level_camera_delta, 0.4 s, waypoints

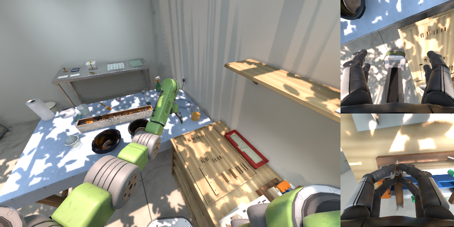R 663 699 -68, -1 100 -1, -36 0 93, 4, tips 19 -10 147, 18 10 147, -18 10 147, -18 -9 147. L 0 552 520, 0 100 0, 100 0 6, 126, tips 18 74 147, 18 -74 147, -18 -74 147, -18 74 147. Base. Camera 849, 0 68 73, 100 0 0

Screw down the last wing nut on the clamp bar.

R499500500500491500506t500495500i500506499m500505500r500492500 L500500500500500500500 B500500500
